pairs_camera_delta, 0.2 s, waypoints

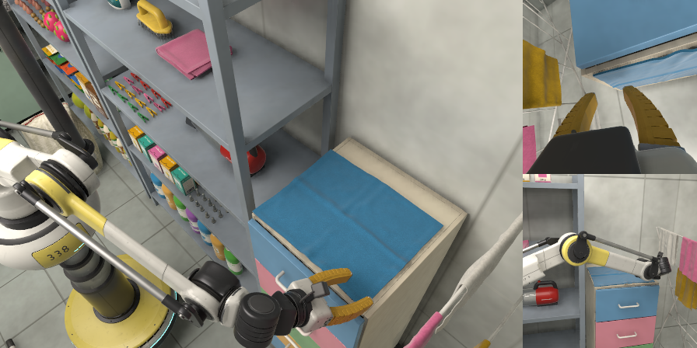R 201 242 887, 80 -5 59, -47 -66 58, 52. Camera 1927, -8 -63 -78

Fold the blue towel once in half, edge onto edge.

position x=+6 y=+4 z=+11 rotation rx=-0.5 ry=+0.0 rz=+0.7 grip=-16
